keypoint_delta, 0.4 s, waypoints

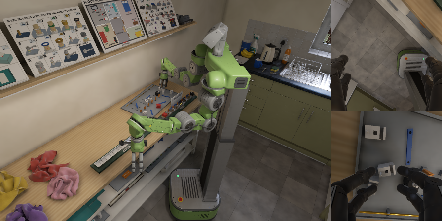R 35 1132 1896, -2 100 -10, -29 -10 -95, 36, tips 18 -26 147, 18 26 147, -18 26 147, -18 -26 147. L -101 922 782, 0 100 0, -4 0 100, 126, tips 18 74 147, 18 -74 147, -18 -74 147, -18 74 147. Base. Camera 2068, 3 60 80, 100 -5 0

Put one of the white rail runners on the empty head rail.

R499500498466500496533496487t500500499i500500500m500500500r500500500 L500500500500500500500500500 B500500500
